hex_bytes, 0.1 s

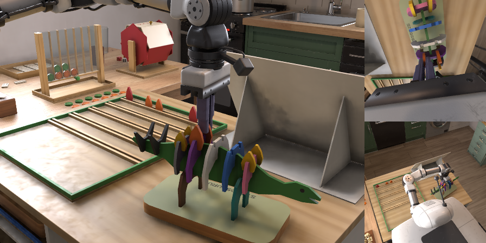R 46 305 744, 0 100 0, -53 0 -85, 5. Base. Camera 487, 0 37 93, 100 0 0

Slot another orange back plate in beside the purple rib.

800800800800800800CFD800800800
